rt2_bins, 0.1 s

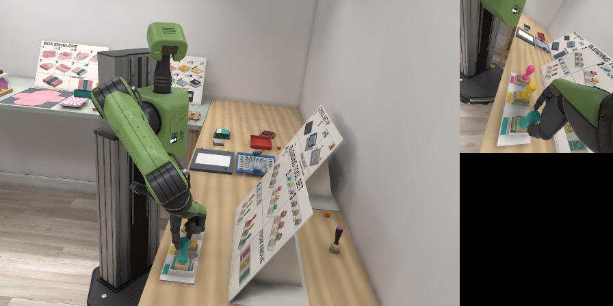R 494 -388 100, 2 -4 -100, -9 99 -4, 20, tips 14 22 124, 18 70 125, 7 44 72, -10 41 64. Base. Camera 990 -1017 675, -49 78 -39, 82 56 10

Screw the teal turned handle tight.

0 128 128 128 128 128 128 226 125 131 128 131 126 128 128 128 128 128 128 128 128 128 128
